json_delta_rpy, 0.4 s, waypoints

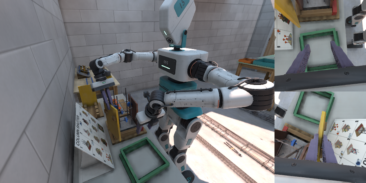R 562 60 1029, -12 35 -93, 95 33 0, 12. L 424 242 960, 5 -42 -91, -99 -11 0, 60. Base. Camera 632 719 1439, -32 -84 -44, -93 37 -3

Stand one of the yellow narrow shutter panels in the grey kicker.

{"right": {"position": {"x": -64.3, "y": 27.5, "z": -2.0}, "rotation": {"roll": 0.4, "pitch": -0.3, "yaw": 25.8}, "grip": 0.00}, "left": {"position": {"x": -0.4, "y": -0.5, "z": 0.4}, "rotation": {"roll": -0.1, "pitch": 0.0, "yaw": 0.0}}}
